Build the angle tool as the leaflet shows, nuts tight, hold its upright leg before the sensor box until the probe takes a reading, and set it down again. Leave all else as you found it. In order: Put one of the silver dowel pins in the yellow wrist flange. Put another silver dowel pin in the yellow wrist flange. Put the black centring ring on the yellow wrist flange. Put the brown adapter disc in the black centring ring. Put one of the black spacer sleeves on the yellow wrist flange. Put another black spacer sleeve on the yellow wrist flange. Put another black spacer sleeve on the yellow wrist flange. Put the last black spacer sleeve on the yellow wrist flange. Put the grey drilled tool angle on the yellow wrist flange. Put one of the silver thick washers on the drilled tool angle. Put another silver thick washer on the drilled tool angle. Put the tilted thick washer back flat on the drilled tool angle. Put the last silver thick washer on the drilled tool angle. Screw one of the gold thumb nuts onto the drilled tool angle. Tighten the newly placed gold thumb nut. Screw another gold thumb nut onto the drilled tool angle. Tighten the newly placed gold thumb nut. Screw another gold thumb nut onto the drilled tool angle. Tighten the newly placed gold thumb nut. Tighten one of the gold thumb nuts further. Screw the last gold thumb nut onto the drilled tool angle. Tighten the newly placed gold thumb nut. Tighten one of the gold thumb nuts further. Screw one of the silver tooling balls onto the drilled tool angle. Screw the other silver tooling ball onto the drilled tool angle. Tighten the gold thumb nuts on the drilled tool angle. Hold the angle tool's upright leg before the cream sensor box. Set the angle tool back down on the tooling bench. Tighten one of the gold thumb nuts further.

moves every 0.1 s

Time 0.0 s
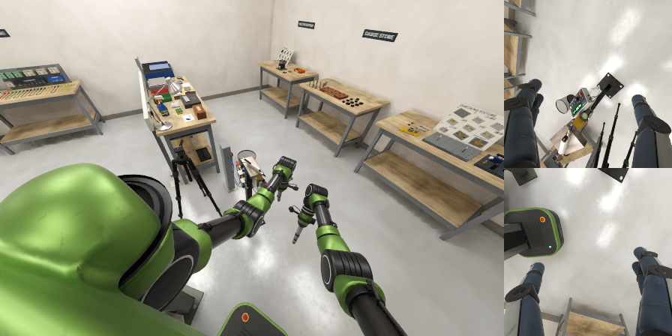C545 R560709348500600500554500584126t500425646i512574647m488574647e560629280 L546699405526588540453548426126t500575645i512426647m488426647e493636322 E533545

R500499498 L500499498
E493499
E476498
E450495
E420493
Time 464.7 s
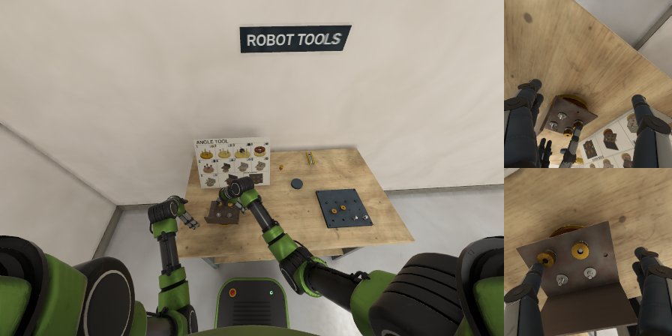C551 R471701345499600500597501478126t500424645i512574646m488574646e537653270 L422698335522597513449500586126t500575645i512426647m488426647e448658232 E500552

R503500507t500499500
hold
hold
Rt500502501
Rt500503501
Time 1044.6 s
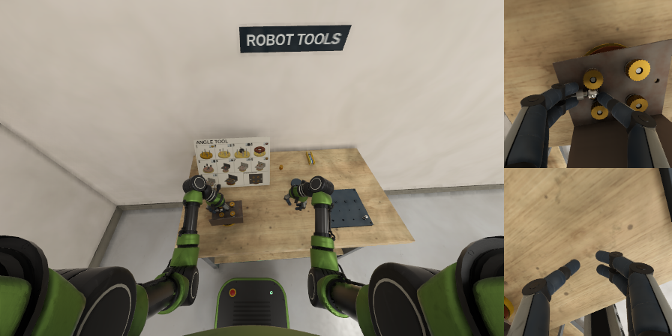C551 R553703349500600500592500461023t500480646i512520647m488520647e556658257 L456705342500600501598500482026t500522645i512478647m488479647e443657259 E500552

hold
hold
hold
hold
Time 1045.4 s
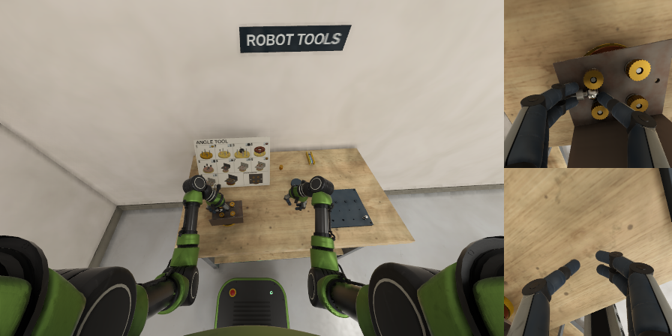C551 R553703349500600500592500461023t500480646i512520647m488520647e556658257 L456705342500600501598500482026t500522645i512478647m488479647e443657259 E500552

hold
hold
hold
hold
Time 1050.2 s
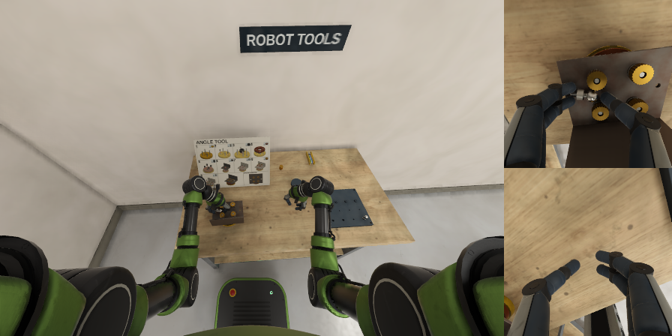C551 R553703349500600500592500461023t500480646i512520647m488520647e556658257 L456705342500600500599500489036t500527645i512474646m488474646e443658258 E500552

L500500501501486500500t500495499i500504499m500504499
L500500501501488500500t500492498i500506499m500506499
L500500501500491500500
Lt500500501i500499500m500500501
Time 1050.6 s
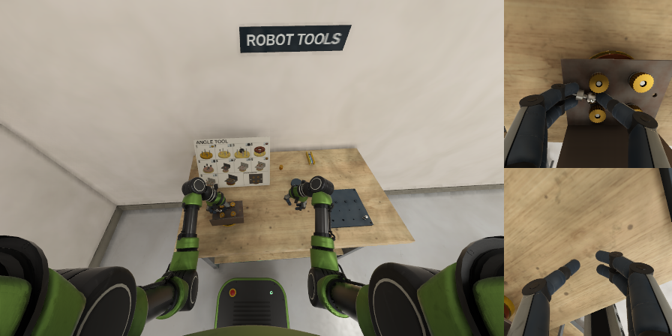C551 R553703349500600500592500461023t500480646i512520647m488520647e556658257 L456705343500600501600500503025t500521644i512479646m488479646e443658256 E500552

L499501500500497500500t500505502i500496501m500497501
hold
hold
Lt500501500
hold
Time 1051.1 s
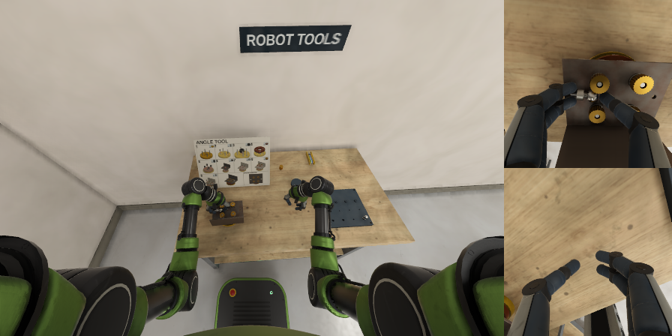C551 R553703349500600500592500461023t500480646i512520647m488520647e556658257 L456705343500600500600500505033t500526645i512475647m488476646e443658256 E500552

hold
hold
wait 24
Lt500498500i500503500m500502500
Lt500495499i500505499m500505499
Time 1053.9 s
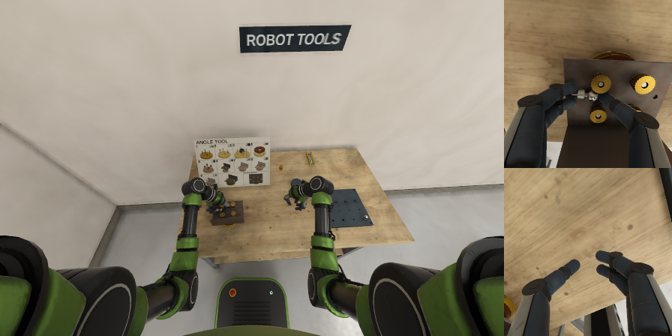C551 R553703349500600500592500461023t500480646i512520647m488520647e556658257 L456705343500600500600500505032t500525645i512476646m488476646e443658256 E500552

Lt500494499i500505499
Li500504499
L500500499
Lt500501501i500499501m500499501
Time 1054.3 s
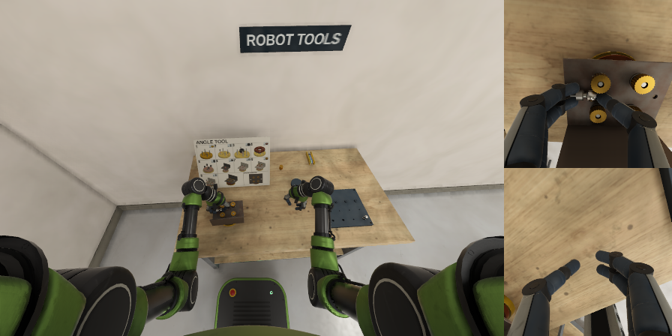C551 R553703349500600500592500461023t500480646i512520647m488520647e556658257 L456705343500600500600500505025t500521645i512480646m488479646e443658256 E500552

Lt500499500i500500501m500500501
Lt500496499i500502500m500503500
hold
Li500503499
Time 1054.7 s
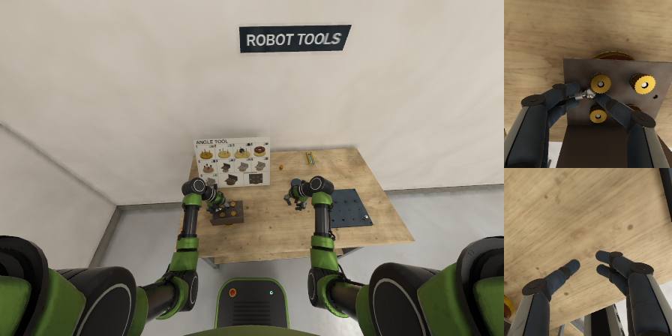C551 R553703349500600500592500461023t500480646i512520647m488520647e556658257 L456705343500600500600500505022t500519644i512480646m488480646e443658255 E500552

Lt500499500
Li500501500
Lt500501500m500499500
Lt500501501i500499501
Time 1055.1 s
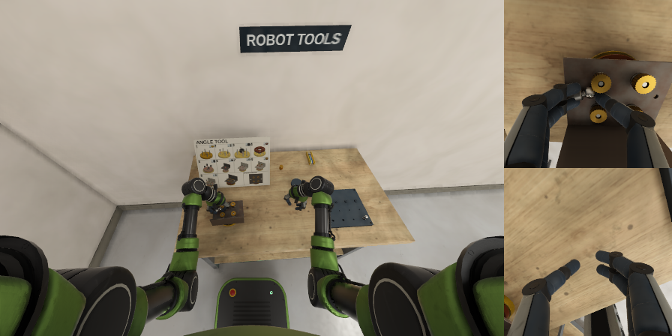C551 R553703349500600500592500461023t500480646i512520647m488520647e556658257 L456705343500600500600500505021t500519644i512481646m488481646e443658255 E500552

Lt500502501
Lt500502501i500498501m500498501
Li500499500m500499501
hold
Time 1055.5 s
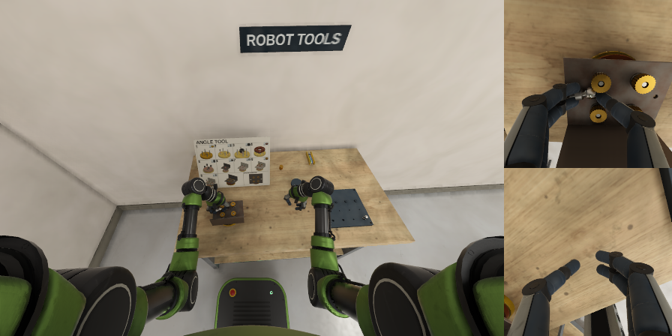C551 R553703349500600500592500461023t500480646i512520647m488520647e556658257 L456705343500600501600500505024t500521645i512480647m488479646e443658256 E500552

hold
hold
hold
hold
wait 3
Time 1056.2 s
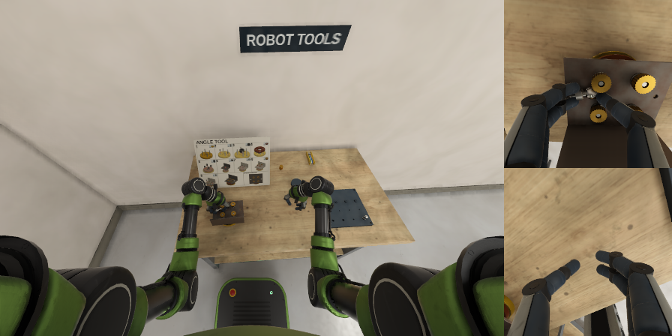C551 R553703349500600500592500461023t500480646i512520647m488520647e556658257 L456705343500600500600500505025t500521645i512479646m488480647e443658256 E500552

hold
hold
hold
hold
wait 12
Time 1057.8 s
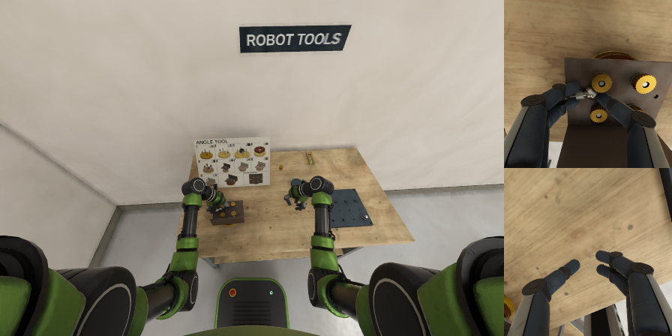C551 R553703349500600500592500461023t500480646i512520647m488520647e556658257 L456705343500600500600500505025t500521645i512479646m488480647e443658256 E500552

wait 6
Lt500501500i500499500m500499500
L500500499t500503500i500497500m500497500
Lt500504500i500496500m500496500
Lt500504500m500496500
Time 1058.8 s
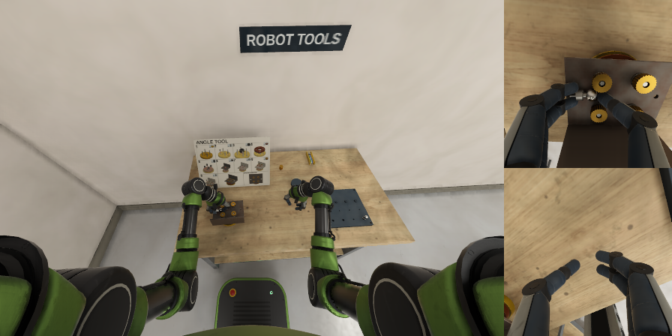C551 R553703349500600500592500461023t500480646i512520647m488520647e556658257 L456705343500600500600500505029t500524645i512477646m488478646e443658255 E500552

hold
hold
L500499499
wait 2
L500497500
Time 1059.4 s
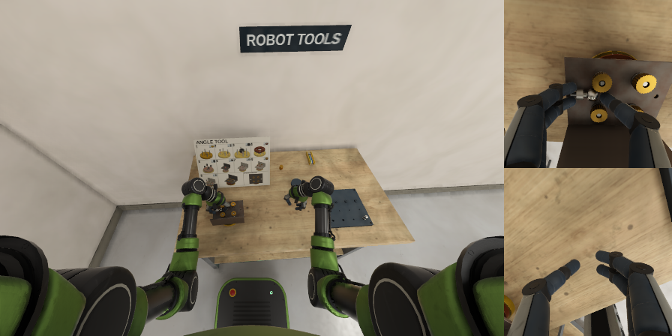C551 R553703349500600500592500461023t500480646i512520647m488520647e556658257 L456705343500600500600500505034t500526645i512475646m488475646e443658255 E500552

L500495500
L500492500
L500490500
L500490499
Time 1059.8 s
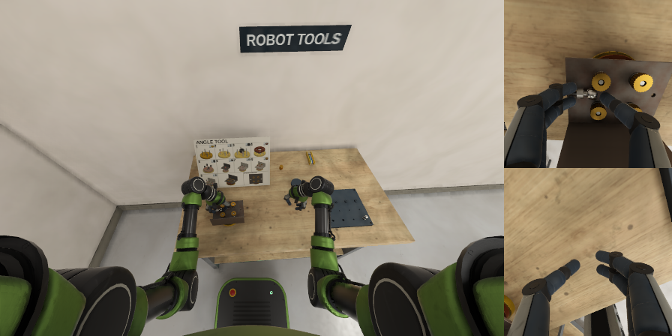C551 R553703349500600500592500461023t500480646i512520647m488520647e556658257 L456703343500600501600500505034t500526645i512475646m488475646e443658256 E500552

L499490499
L499492498
L499494499
L500496499
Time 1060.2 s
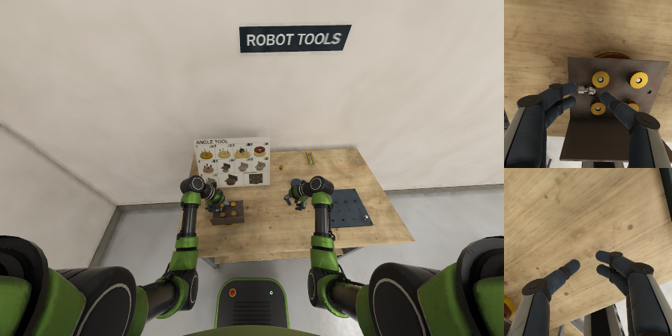C551 R553703349500600500592500461023t500480646i512520647m488520647e556658257 L456701343500600501600500505034t500526645i512475646m488475646e443658256 E500552

hold
hold
hold
hold
L503498499500499497500t500509500i500491500m500491500
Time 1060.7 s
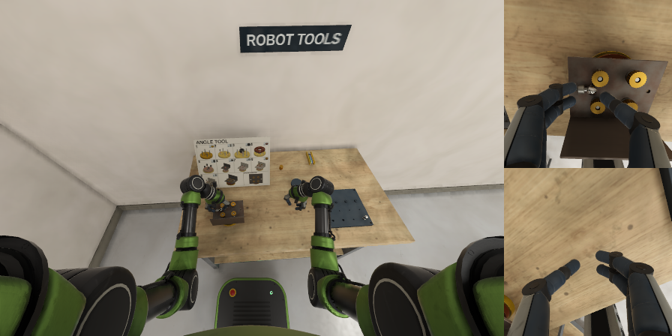C551 R553703349500600500592500461023t500480646i512520647m488520647e556658257 L456700343500600500600500505034t500526645i512475646m488475646e443658256 E500552

L506497500501498494500t500513500i500487500m500487500
L507497500501498491500
L508497500501497490500
L508497500501497489500i500497500
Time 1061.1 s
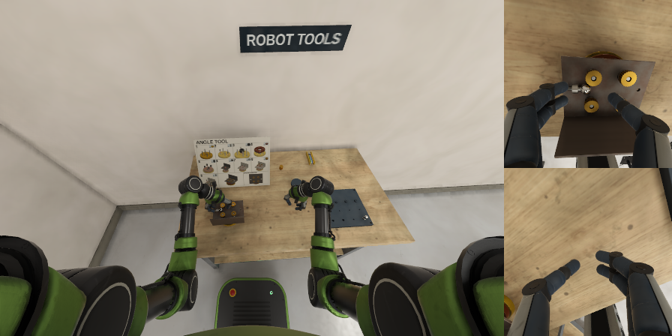C551 R553703349500600500592500461023t500480646i512520647m488520647e556658257 L458700343508600501599492507058t500538645i512463646m488463646e443658256 E500552

L508497501501497489500
L509498500501497489500
L510500500501497490500
L511501500501497492500
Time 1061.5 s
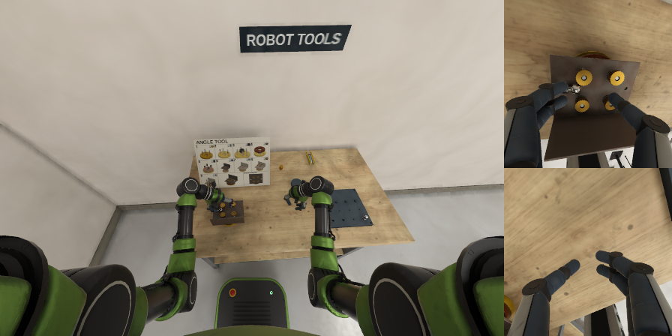C551 R553703349500600500592500461023t500480646i512520647m488520647e556658257 L461699344520598503597479511059t500539645i512462646m488463646e442658255 E500552

L511501500500498494500
L508500500
hold
hold
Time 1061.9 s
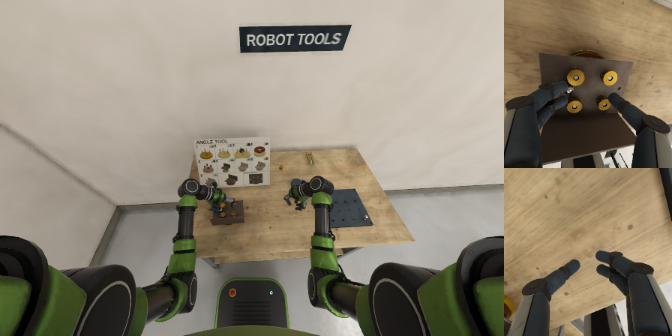C551 R553703349500600500592500461023t500480646i512520647m488520647e556658257 L464699344524597503596476512059t500539645i512462646m488463646e442658254 E500552

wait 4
L500500499501500500500
L500502499
L500503500
L500504500
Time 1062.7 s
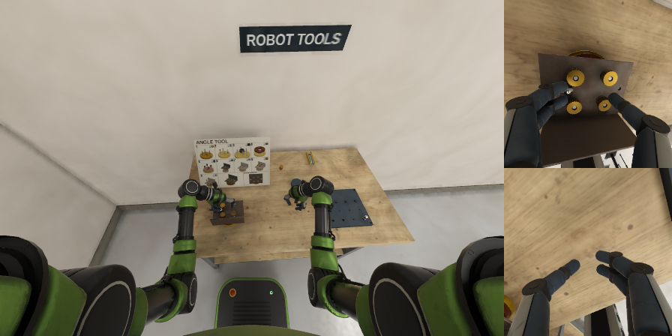C551 R553703349500600500592500461023t500480646i512520647m488520647e556658257 L464700344524597504596475512059t500539645i512462646m488463646e442658254 E500552

L500504500
L500504500
L500503500
L501503500500499500500
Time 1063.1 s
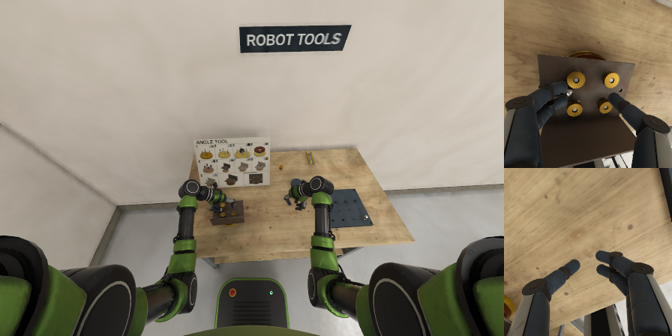C551 R553703349500600500592500461023t500480646i512520647m488520647e556658257 L464701344524597504596476512059t500539645i512462646m488462646e442658254 E500552

L500502500
L499501499500498500500
L498501498500497500500
L497501498500495500500
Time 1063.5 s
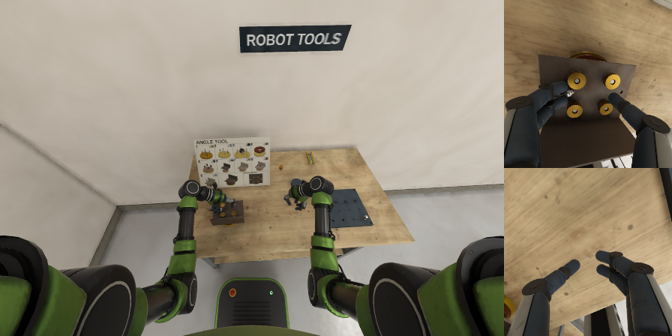C551 R553703349500600500592500461023t500480646i512520647m488520647e556658257 L464702344524597504596476514059t500539645i512462646m488462646e442658254 E500552

L497500498500495500500
L496500498500494500500
L496499498500492500500
L496499499500490500500
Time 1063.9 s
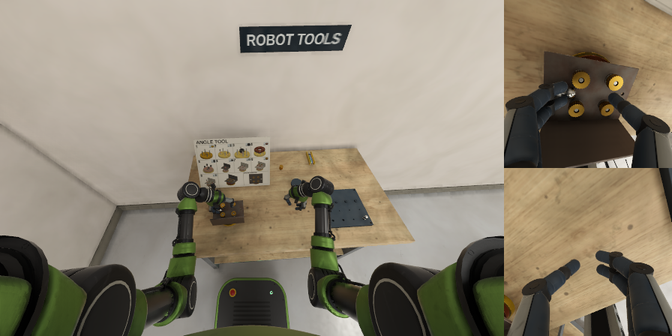C551 R553703349500600500592500461023t500480646i512520647m488520647e556658257 L463702344523597506595476521059t500539645i512462646m488462646e443658252 E500552

L497499500501488500500
L497499501501487500500
L497500501501487500500
L497500501500487499500
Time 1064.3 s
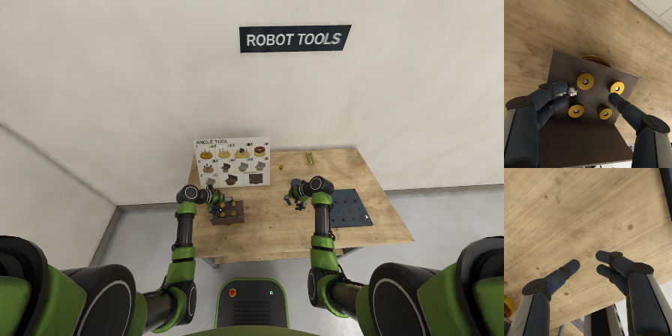C551 R553703349500600500592500461023t500480646i512520647m488520647e556658257 L461702345522597509591476534059t500539645i512462647m488462646e443659248 E500552

L497500501500489499500
L497500500500491500500
L498500499500494500500
L499499499
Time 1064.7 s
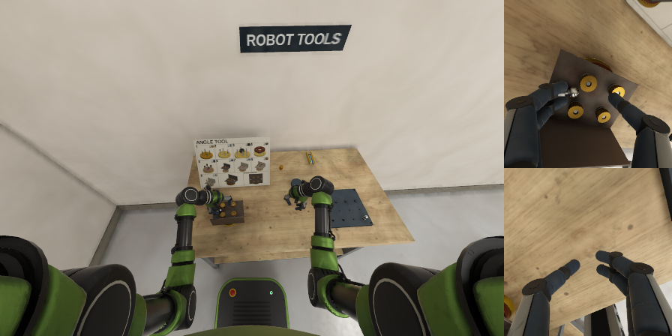C551 R553703349500600500592500461023t500480646i512520647m488520647e556658257 L461702345521597511587476542059t500539645i512462646m488462646e443659246 E500552

hold
hold
hold
L501500500501504500500
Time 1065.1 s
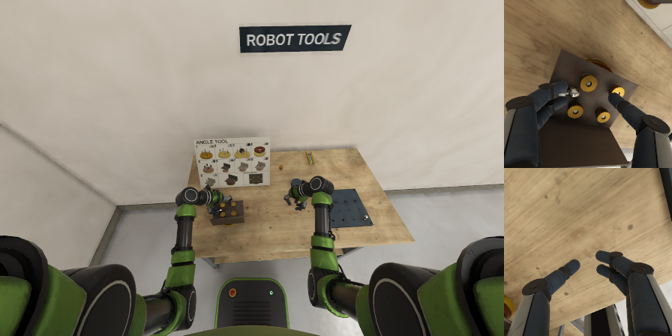C551 R553703349500600500592500461023t500480646i512520647m488520647e556658257 L461702345522597511587476543060t500539645i512462646m488462646e443659245 E500552

L502499500501507500500
L503499500500507500500
L504499500
L505500500
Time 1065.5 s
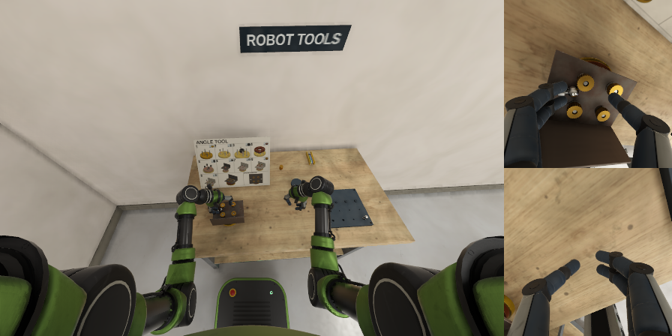C551 R553703349500600500592500461023t500480646i512520647m488520647e556658257 L462701345522597510590476537060t500539645i512462646m488462646e443659247 E500552

L505500500
L504501499
L502502499
L501502499
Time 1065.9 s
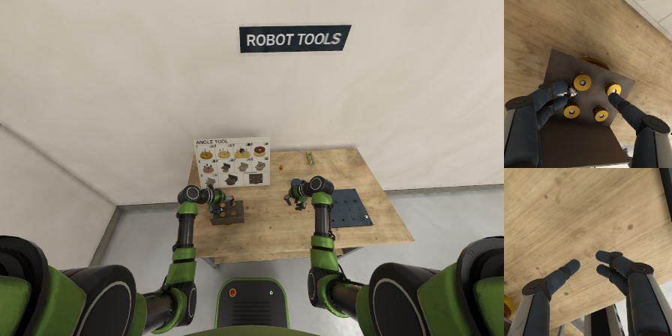C551 R553703349500600500592500461023t500480646i512520647m488520647e556658257 L463702345522597510590476537060t500539645i512462646m488462646e443659248 E500552

L500502499
L499501499501499500500
L498501500501497500500
L497500500501495500500
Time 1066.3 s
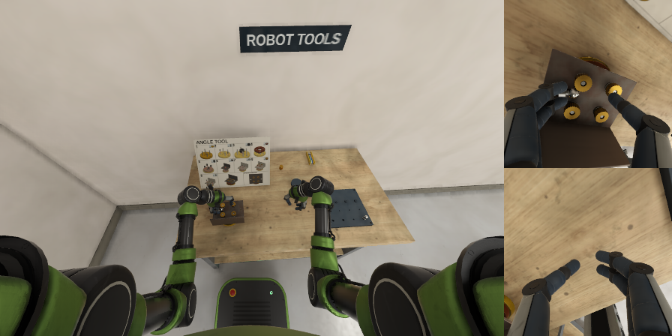C551 R553703349500600500592500461023t500480646i512520647m488520647e556658257 L462702346522597511589476538059t500539645i512462646m488462646e443659247 E500552

L497500500500494499500
L496500500500493499500
L496500500500492500500
L496500500500491500500
